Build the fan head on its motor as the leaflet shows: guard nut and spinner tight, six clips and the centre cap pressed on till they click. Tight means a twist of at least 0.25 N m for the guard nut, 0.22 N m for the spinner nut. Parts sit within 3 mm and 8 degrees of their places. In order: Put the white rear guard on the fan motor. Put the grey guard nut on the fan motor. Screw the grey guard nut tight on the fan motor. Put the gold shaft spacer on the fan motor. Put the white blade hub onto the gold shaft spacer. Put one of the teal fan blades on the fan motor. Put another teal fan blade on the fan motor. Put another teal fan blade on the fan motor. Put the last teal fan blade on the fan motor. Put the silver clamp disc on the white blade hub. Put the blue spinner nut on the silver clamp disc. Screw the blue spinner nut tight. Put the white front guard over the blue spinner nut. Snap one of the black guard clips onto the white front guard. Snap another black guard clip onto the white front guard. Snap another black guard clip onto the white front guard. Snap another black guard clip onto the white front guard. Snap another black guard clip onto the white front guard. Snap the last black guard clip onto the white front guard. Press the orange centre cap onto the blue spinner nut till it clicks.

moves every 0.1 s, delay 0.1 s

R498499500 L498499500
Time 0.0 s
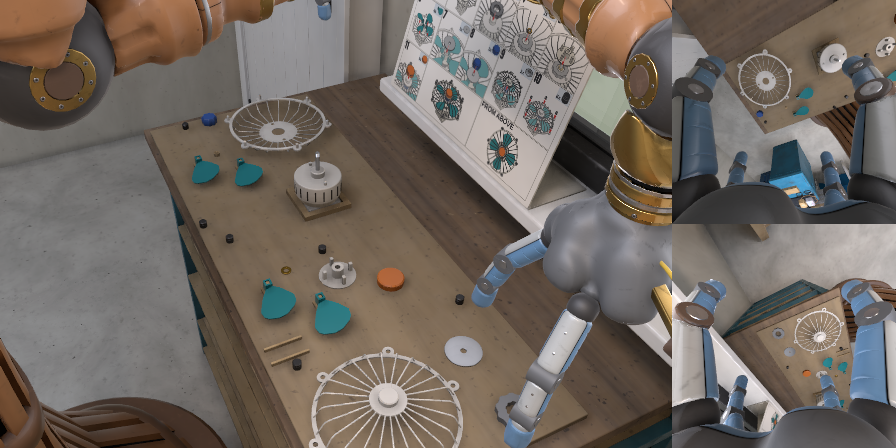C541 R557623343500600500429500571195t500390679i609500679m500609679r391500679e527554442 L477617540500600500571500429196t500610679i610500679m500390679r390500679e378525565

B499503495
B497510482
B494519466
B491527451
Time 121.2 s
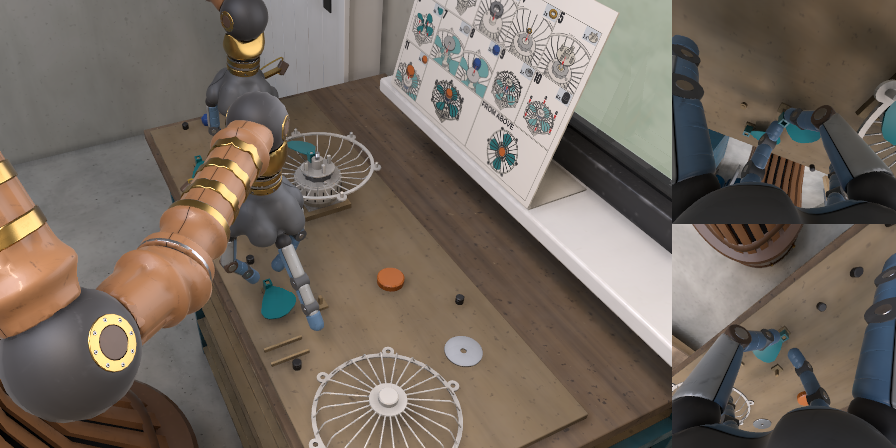C541 R473688438496600506583500556024t500478679i644500659m500522679r354500657e444610334 L455690525489599503599511509009t500515679i634500667m501486679r368500668e396562578

L497482500499499500500
L500468499499497499500
L507456493500496498500
L516453485500495499500
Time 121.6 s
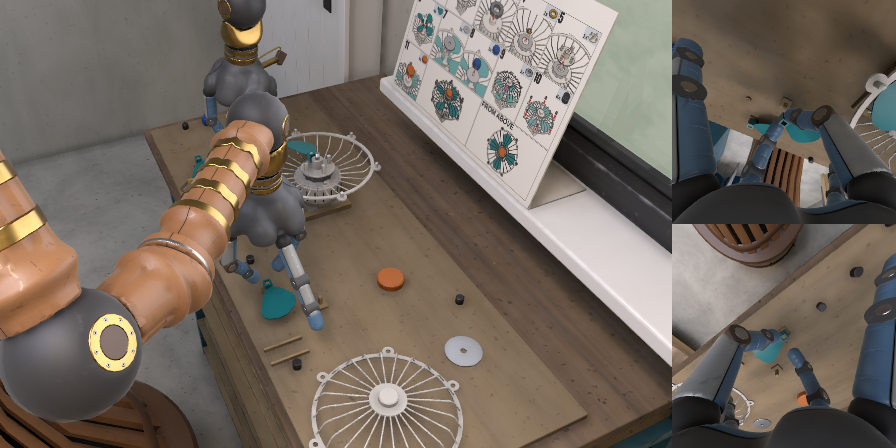C541 R473688438496600506583500556024t500478679i644500659m500522679r354500657e444610334 L455683524490599502599510512009t500515679i632500669m501486679r368500668e395558581

L529457477499494499500t500496498m498505497r501500500
L538465471499494498500i499500500m498506497r502500501
L544475467499494498500t500495497i498500501m498507496r504500502
L546486465499493498500t500494497i496500502m499507496r505500503
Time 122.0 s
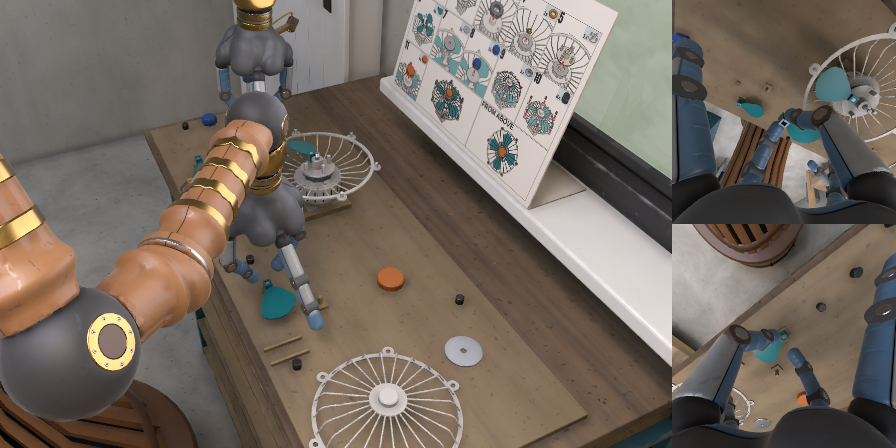C541 R473688438496600506583500556024t500478679i644500659m500522679r354500657e444611334 L466664515493600500598507520009t500515679i631500669m500486679r369500669e402550580

L547496464499493498500i494500504r506500504e536513469
L544506465499494498500i493500504r506500503
L538517469499495497500i494500503r505500503
L528523477499496497500
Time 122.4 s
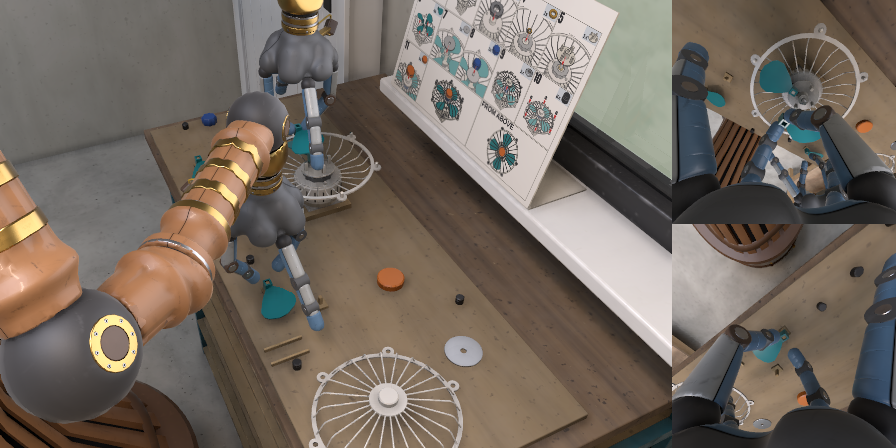C541 R473688438496600506583500556024t500478679i644500659m500522679r354500657e444611334 L487662500494600498595506530008t500514679i626500672m500486678r375500673e418554566

L515524489499497498500
L505518498i499500501
L499509501500500498500
Lt500496498m500506497
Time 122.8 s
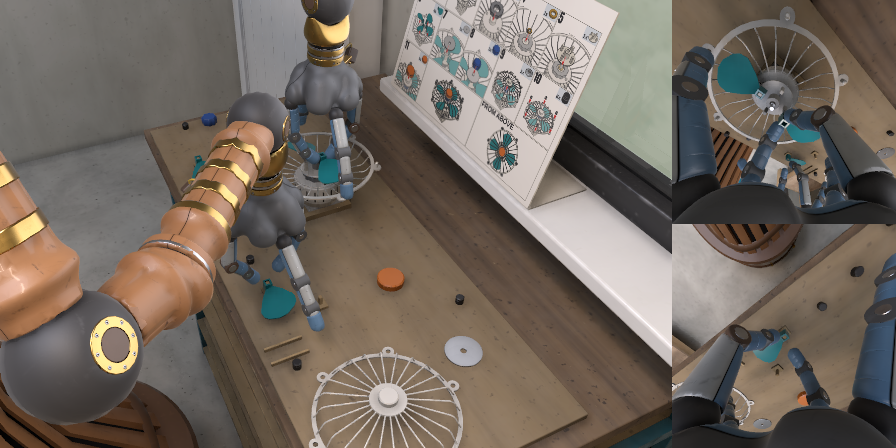C541 R473688438496600506583500556024t500478679i644500659m500522679r354500657e444611334 L495672493496600497594505534008t500514679i622500674m500486678r378500674e424561557

Lt500497498i503500498m500504498r497500498
R499500500 Li506500497r494500497
Li507500496r493500496
Li506500496r494500496
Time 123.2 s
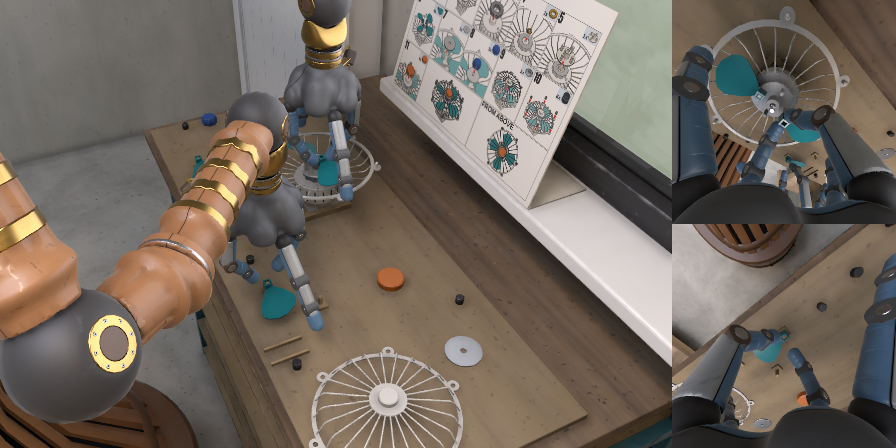C541 R473688438496600506583500556024t500478679i644500659m500522679r354500657e444611334 L495672493497600497594504534009t500514679i624500673m500486679r376500673e424561557

L499500501
hold
L499499501
Li502500499r498500499
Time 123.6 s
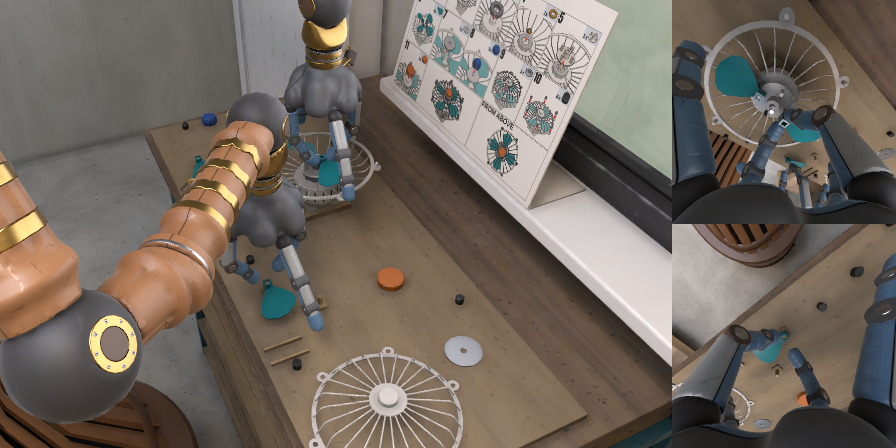C541 R473688438496600506583500556024t500478679i644500659m500522679r354500657e444611334 L495673493497600497594504534009t500514679i630500669m500486679r370500669e424561557

hold
R499500500t500498500m500502500
R499508500500502499500t500497500m500503500 L499500501499499499500
R498516501500503499500 L500500501499499498500
R498517501500502500500 L500500501499499498500
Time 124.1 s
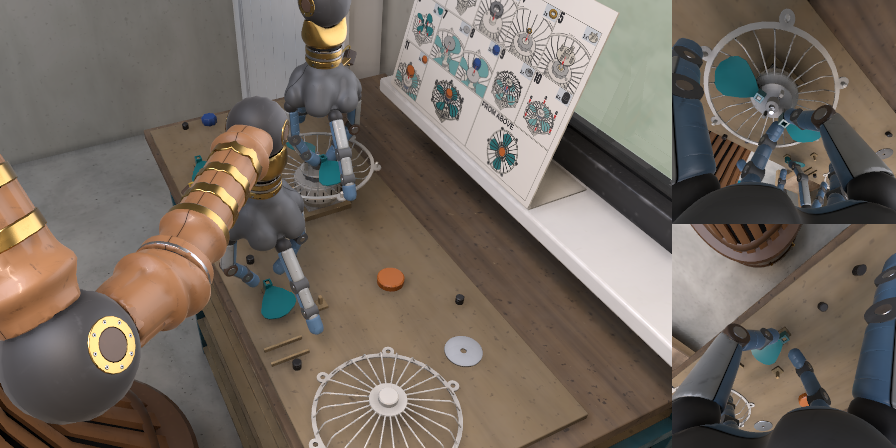C541 R473691438497600506584499555028t500476679i644500659m500524679r354500657e444611335 L496673494498600496594503535009t500514679i632500668m500486679r368500668e423561558

R499514500 L499500501
R499508500 L499502501
L499506500
L499508498502501501500
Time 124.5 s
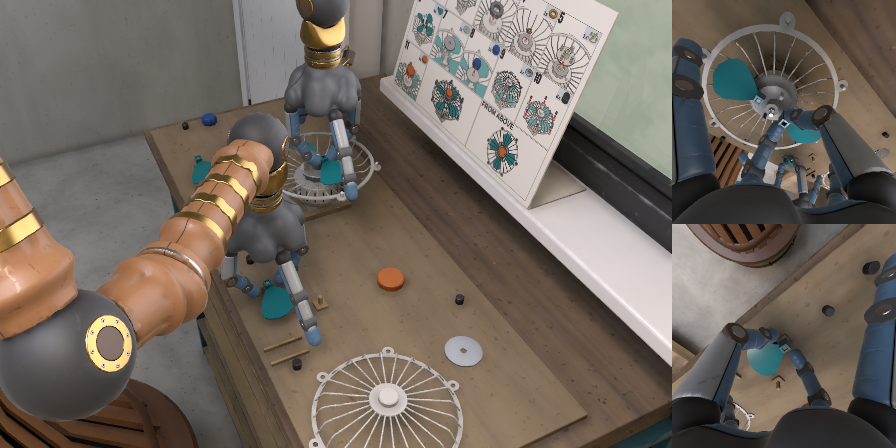C541 R473696438497600506584500554030t500475679i644500659m500525679r354500657e443612336 L496674494499600495594502535009t500514679i632500668m500486679r368500668e422562559

R499499500 L498509498505503502500
L499507499505503502500
L499504499504502502500
L499502500
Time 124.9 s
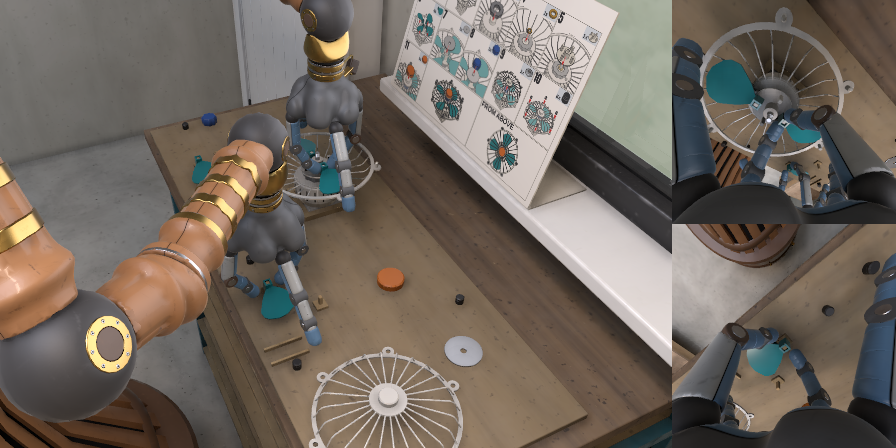C541 R473696438497600506584499554030t500475679i644500659m500525679r354500657e443612336 L496677494496600501595503532009t500514679i632500668m500486679r368500668e425563554

L499500500501500500500
hold
hold
hold
hold
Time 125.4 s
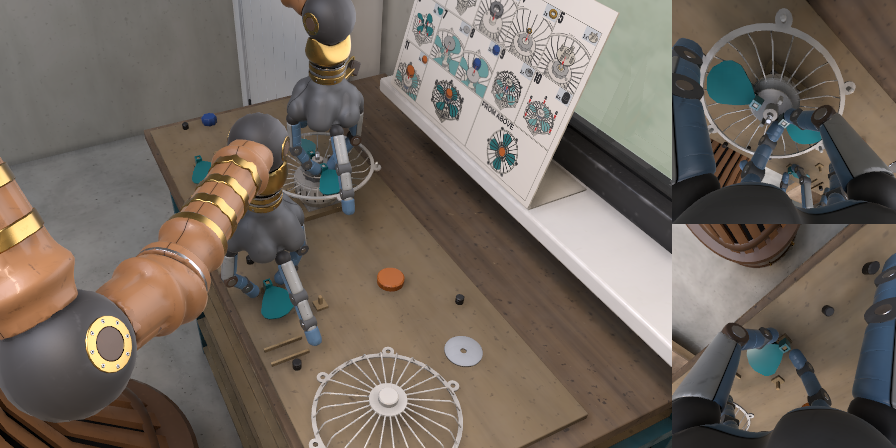C541 R473696438497600506584499554030t500475679i644500659m500525679r354500657e443612336 L496678494496600503595503532009t500514679i632500668m500486679r368500668e427563553

R499500501
hold
R499499501
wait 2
Rt500503500i502500498m500498500 L498499500t500497499m500503499
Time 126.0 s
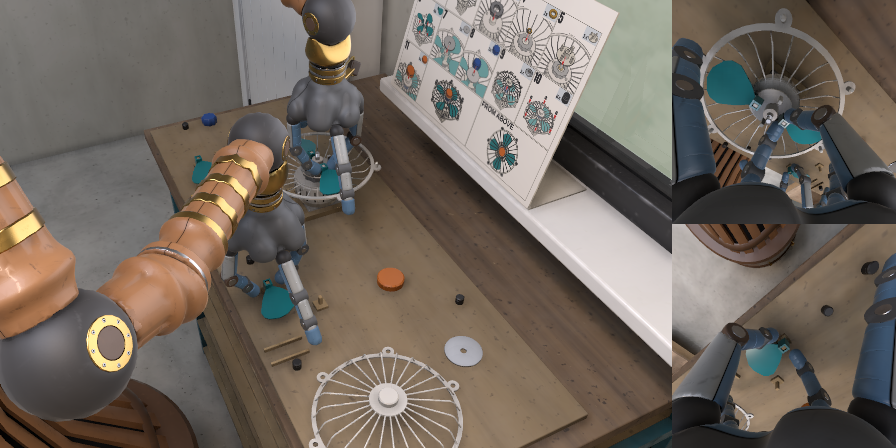C541 R473696438497600506584499554030t500475679i644500659m500525679r354500657e443612336 L496678494496600503595503532009t500514679i632500668m500486679r368500668e427563553

Rt500506500m500495500 L498498500t500499500m500501500
R500500500 Lt500501500m500499500
Rt500506500m500495500 L499499500
Rt500506500m500494500 Lt500502499m500498499
